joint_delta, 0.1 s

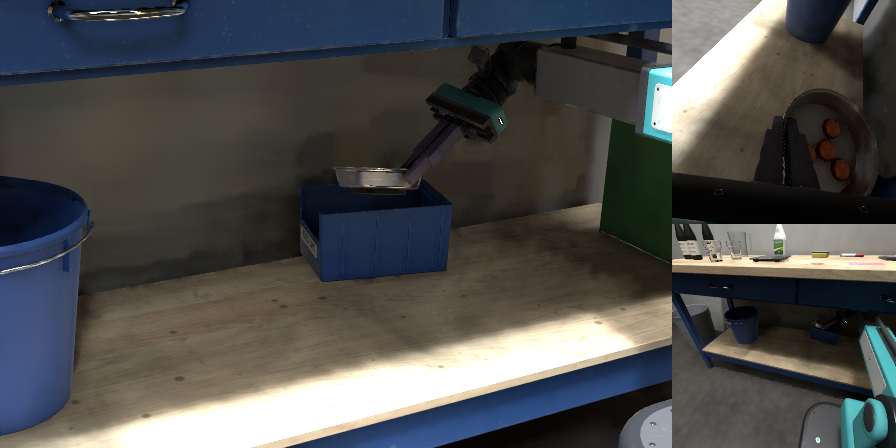R joints 91 88 220 53 -96 -105, 246 -713 460, 80 10 -59, 20 -97 11, 4. Torso joints 128. Camera 1148 672 981, -46 -82 -35, -88 48 2

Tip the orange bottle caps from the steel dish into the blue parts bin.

R504500504513501514496
